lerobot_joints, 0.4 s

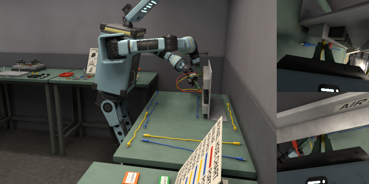R joints 106 -5 -100 67 -101 76 -104, 545 86 219, 36 -1 -93, -2 -100 0, 12. L joints 74 53 -91 91 -74 18 -153, 541 194 78, 47 -66 -59, -1 -67 74, 13. Torso joints 503. Base. Camera 494 -1781 577, -21 94 -26, 98 21 -1
{"right_j1.pos": 106.2, "right_j2.pos": -5.2, "right_j3.pos": -100.4, "right_j4.pos": 66.9, "right_j5.pos": -101.3, "right_j6.pos": 76.2, "right_j7.pos": -104.2, "right_grip.pos": 11, "left_j1.pos": 73.8, "left_j2.pos": 52.7, "left_j3.pos": -90.7, "left_j4.pos": 91.4, "left_j5.pos": -73.7, "left_j6.pos": 18.1, "left_j7.pos": -153.4, "left_grip.pos": 11, "t1.pos": 503.3, "forward.pos": 0.0, "left.pos": 0.0, "turn_left.pos": 0.0}

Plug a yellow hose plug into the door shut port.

{"right_j1.pos": 106.5, "right_j2.pos": -5.1, "right_j3.pos": -100.3, "right_j4.pos": 68.1, "right_j5.pos": -101.4, "right_j6.pos": 76.7, "right_j7.pos": -103.3, "right_grip.pos": 0, "left_j1.pos": 73.4, "left_j2.pos": 53.2, "left_j3.pos": -90.5, "left_j4.pos": 92.2, "left_j5.pos": -73.9, "left_j6.pos": 18.1, "left_j7.pos": -153.7, "left_grip.pos": 0, "t1.pos": 503.3, "forward.pos": 0.5, "left.pos": 0.0, "turn_left.pos": 0.0}
